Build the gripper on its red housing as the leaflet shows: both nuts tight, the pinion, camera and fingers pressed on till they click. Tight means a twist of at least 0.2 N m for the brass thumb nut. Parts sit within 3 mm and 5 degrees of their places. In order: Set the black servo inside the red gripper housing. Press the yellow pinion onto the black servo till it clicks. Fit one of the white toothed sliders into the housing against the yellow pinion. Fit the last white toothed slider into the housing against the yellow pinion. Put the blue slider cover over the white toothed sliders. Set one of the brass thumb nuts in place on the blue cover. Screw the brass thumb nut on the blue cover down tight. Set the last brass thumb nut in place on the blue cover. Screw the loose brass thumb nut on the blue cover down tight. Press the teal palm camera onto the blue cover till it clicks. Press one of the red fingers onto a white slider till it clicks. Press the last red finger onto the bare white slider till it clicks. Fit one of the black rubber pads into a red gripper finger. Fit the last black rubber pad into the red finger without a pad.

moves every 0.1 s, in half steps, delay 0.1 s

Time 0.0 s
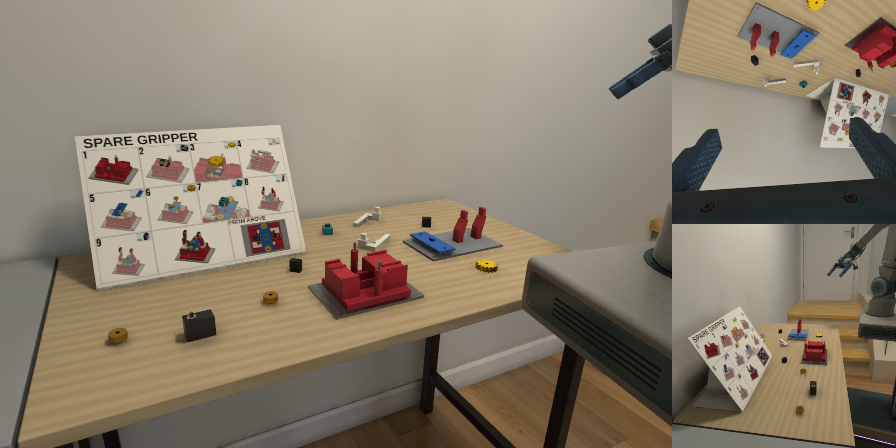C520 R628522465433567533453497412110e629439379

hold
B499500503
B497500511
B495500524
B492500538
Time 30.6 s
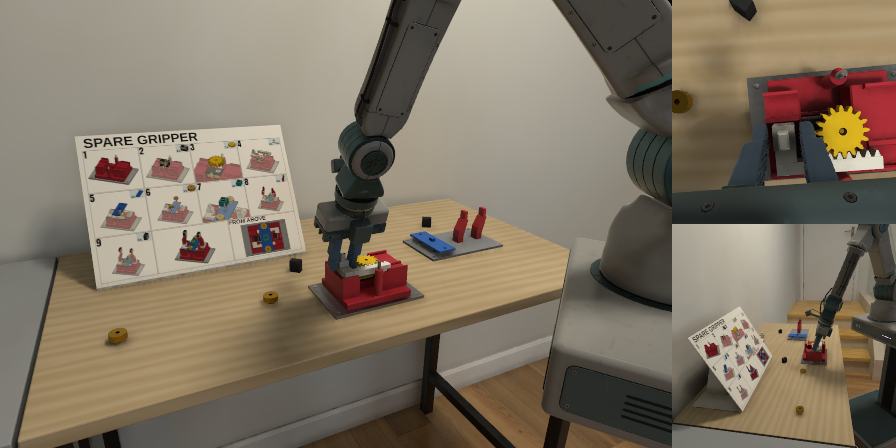C520 R504594431486594530590500543026e547461389

R500464500
R502450504
R506450512500498500500
R511458538500494500500
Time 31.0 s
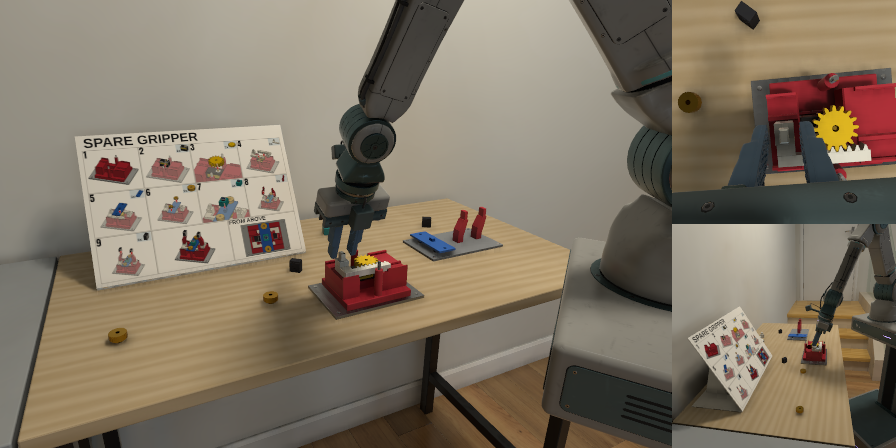C520 R505586431486594530590500543026e552457391

R519470564497492500518
R526482592495486504500
R530490610494480505500
R532496617495476506500
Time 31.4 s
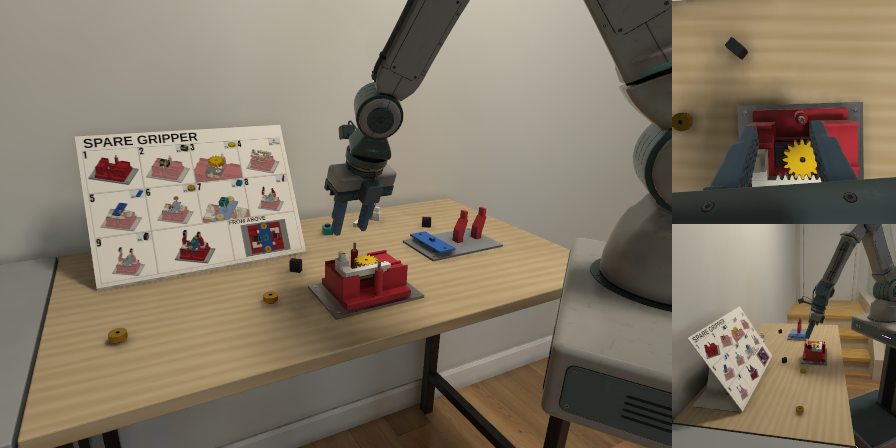C520 R509581445482595527587502550044e561453401

R533500620499476504500
R534502621504476501500
R536506622508478496500
R536508622510480493500
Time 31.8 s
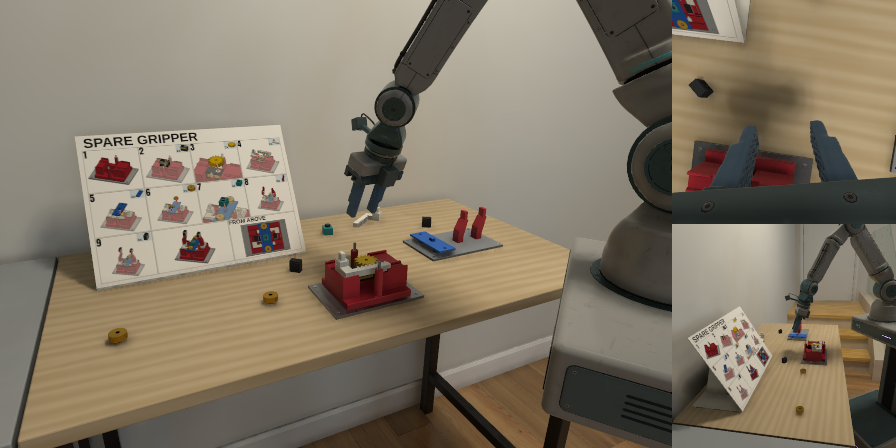C520 R515581469477594524577503563044e573456422

R537510620513480490500
R535512619513480490500
R535514619512480491500
R533518620504478495500
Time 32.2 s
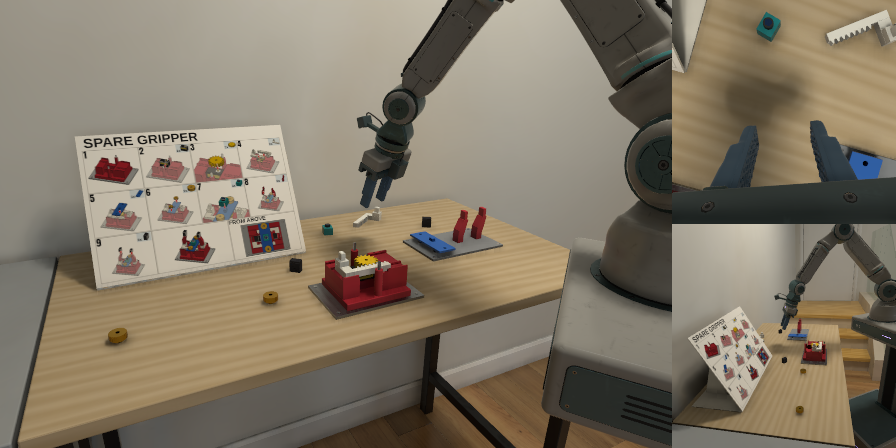C520 R522583493479594528567493574044e579462436

R532520617498476499500
R529524614492476504500
R526526612491476508500
R524534608493478510500
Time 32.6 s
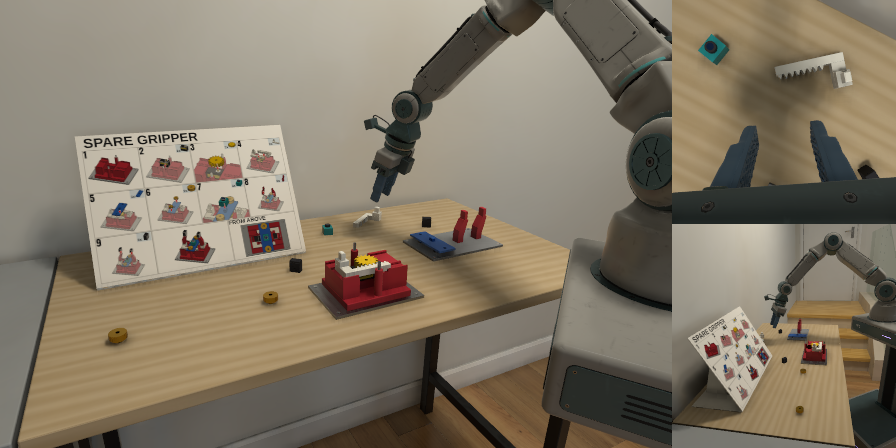C520 R529587516475594522554495584044e592475453

R521538601495482506500
R512542574498488503500
R502538547
R500524520
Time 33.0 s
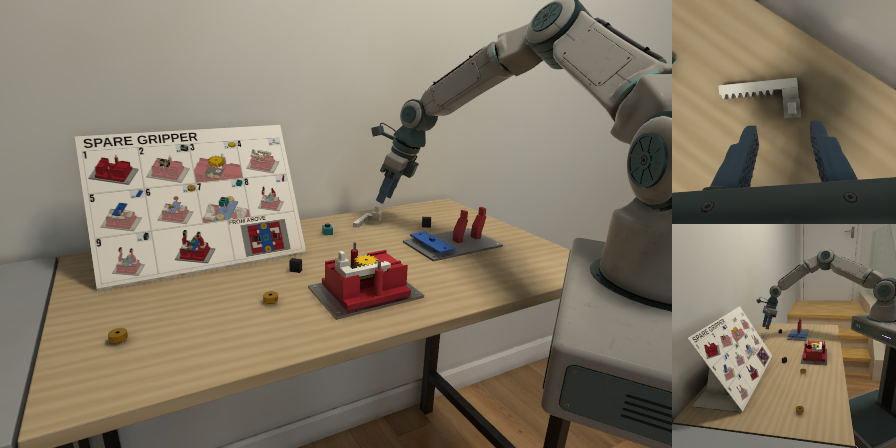C520 R532595534469594515545501589044e602496467

R498508506502500501500
R500500500
hold
hold
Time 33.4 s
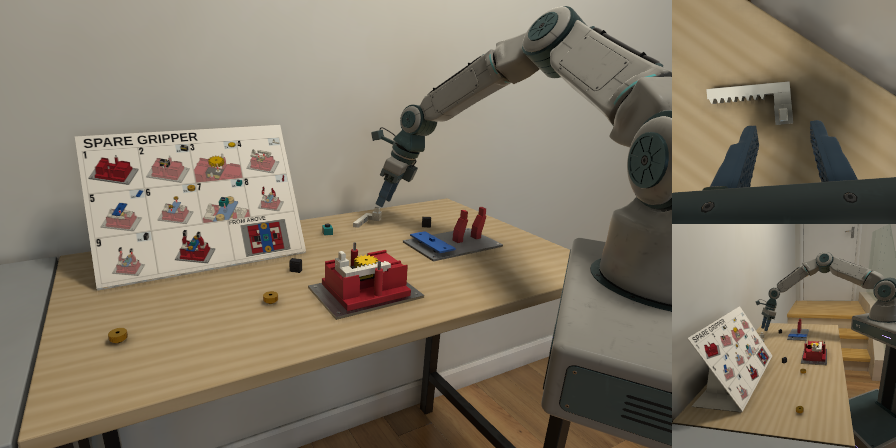C520 R532597536468594515545500590044e601500469

R493512502
R485526506
R482538507
R482540507501498498500
R488534506
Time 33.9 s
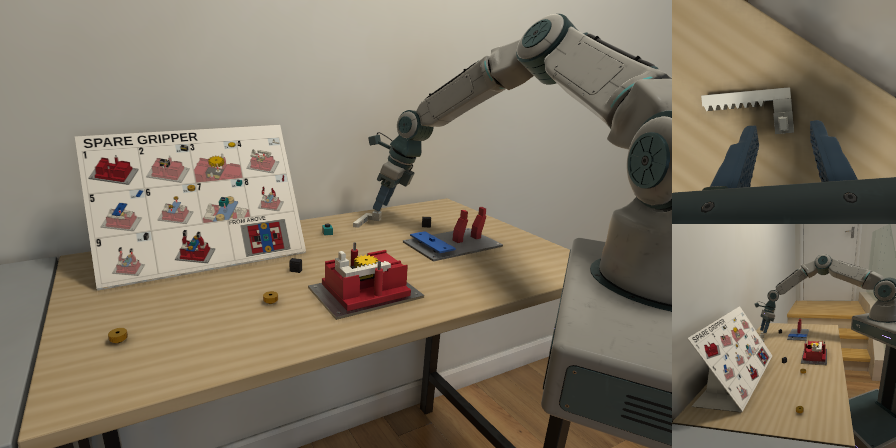C520 R530601537469594515545500590044e599503470

R490526503
R494514501
hold
hold
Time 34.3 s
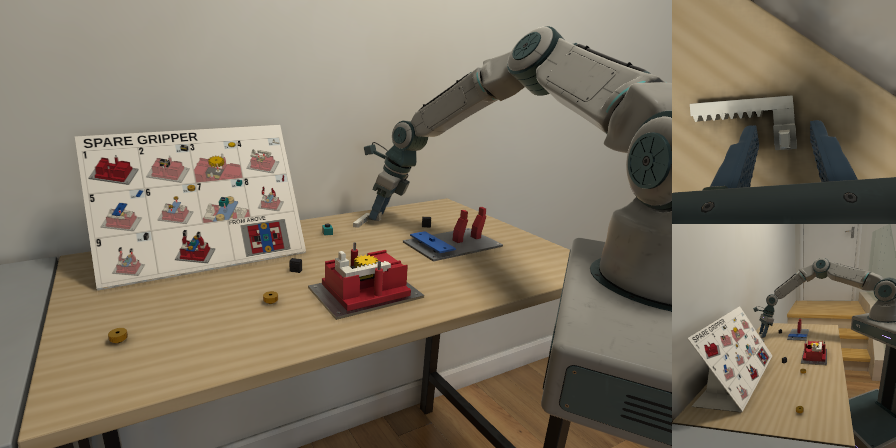C520 R528607538469594515544500590044e596508471

R502500501500500500460
R500500500500500500460
R500500500500500500477
hold
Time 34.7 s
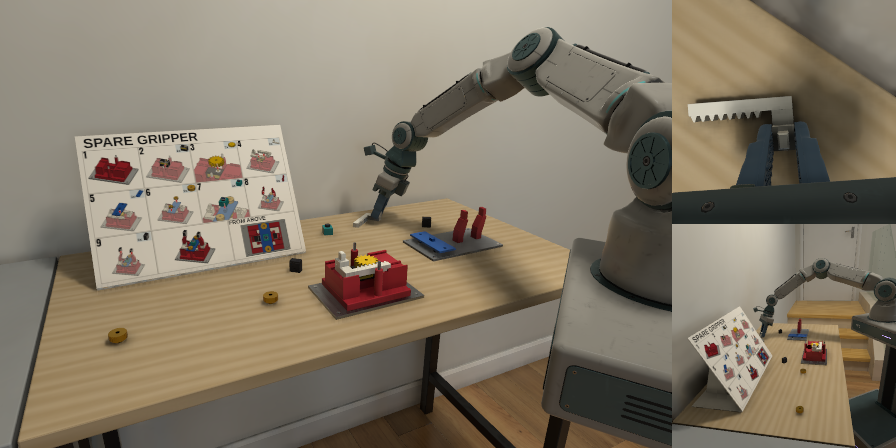C520 R528607538469594516544500590017e596508471

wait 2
R501480496500502500500e508488499
R500458487500504500500
R499436464501508498500
R500432437504514495500
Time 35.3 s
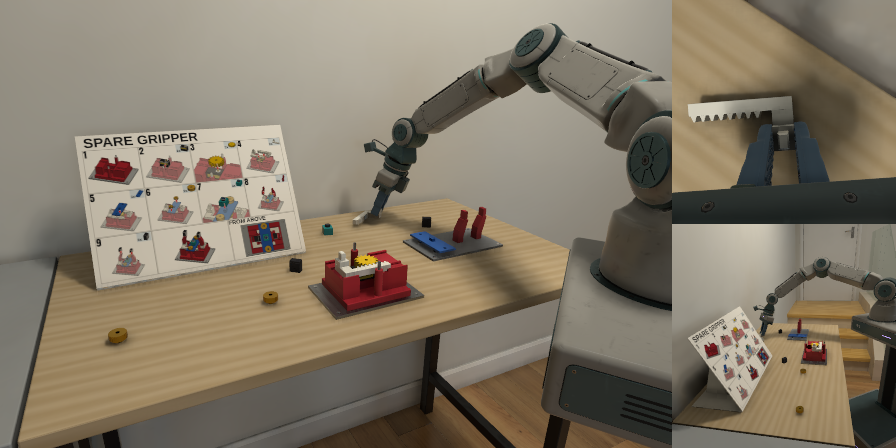C520 R528605537469594516545499589017e598505470

R499432412509522492500
R501438396512526491500
R500446387510526493500
R501456383505526496500
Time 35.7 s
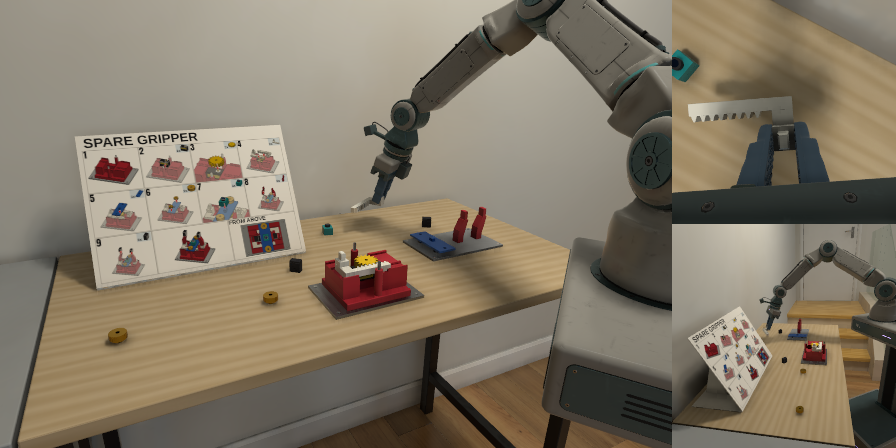C520 R528590521476594525557493582017e592481458

R500462380499524502500
R498468376492524507500
R497474375488522509500
R496478372488522509500
